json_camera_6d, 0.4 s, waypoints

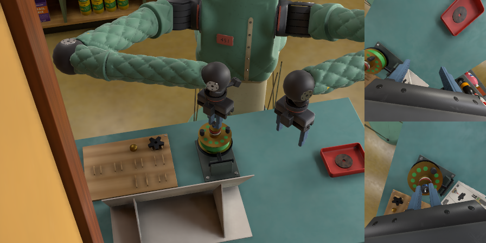R 107 4 1809, 4 66 75, 78 46 -44, 19. L 330 39 1695, 3 66 75, 68 53 -50, 75. Camera 1514, -4 -66 -75
{"right": {"position": [0.107, 0.004, 1.809], "rotation": [0.630, -0.598, 0.494, 0.775, 0.456, -0.437], "gripper": 0.019}, "left": {"position": [0.330, 0.039, 1.695], "rotation": [0.730, -0.529, 0.432, 0.682, 0.534, -0.500], "gripper": 0.075}}

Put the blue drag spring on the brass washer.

{"right": {"position": [0.107, 0.009, 1.814], "rotation": [0.630, -0.599, 0.494, 0.775, 0.455, -0.438], "gripper": 0.014}, "left": {"position": [0.330, 0.039, 1.695], "rotation": [0.731, -0.529, 0.432, 0.682, 0.534, -0.499], "gripper": 0.075}}
